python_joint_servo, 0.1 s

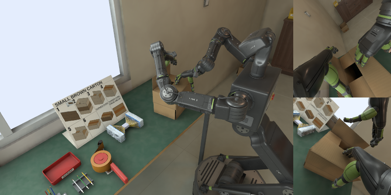R joints 116 17 -101 123 66 -85 107, 413 7 201, 12 0 -99, 99 3 12, 96, tips 15 -12 123, 21 106 124, 4 112 124, -13 107 122, -28 104 102. L joints 87 13 -48 66 92 -96 -35, 529 16 286, 0 0 -100, -3 100 0, 96, tips 16 36 106, 21 -129 107, 5 -130 108, -13 -131 104, -30 -124 85. Torso joints 323. Base. Camera -116 1032 942, 52 -62 -58, -79 -61 -6
right.servo_j([2.027, 0.304, -1.763, 2.149, 1.160, -1.480, 1.863])
right.gripper.move(0.096)
right.move_thumb(0.015, -0.012, 0.123)
right.move_index(0.021, 0.106, 0.124)
right.move_middle(0.004, 0.112, 0.124)
right.move_ring(-0.013, 0.107, 0.122)
right.move_little(-0.028, 0.104, 0.102)
left.servo_j([1.517, 0.231, -0.838, 1.159, 1.605, -1.680, -0.606])
left.gripper.move(0.096)
left.move_thumb(0.016, 0.036, 0.106)
left.move_index(0.021, -0.129, 0.107)
left.move_middle(0.005, -0.130, 0.108)
left.move_ring(-0.013, -0.131, 0.104)
left.move_little(-0.030, -0.124, 0.085)
torso.move(0.323)
base.move(0.000, 0.000, 0.000)

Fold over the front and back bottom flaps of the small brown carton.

right.servo_j([2.014, 0.304, -1.766, 2.140, 1.174, -1.473, 1.854])
right.move_thumb(0.016, -0.012, 0.123)
right.move_middle(0.003, 0.105, 0.126)
left.servo_j([1.542, 0.235, -0.839, 1.139, 1.551, -1.636, -0.686])
left.move_index(0.021, -0.130, 0.107)
left.move_middle(0.004, -0.130, 0.108)
left.move_little(-0.031, -0.125, 0.083)
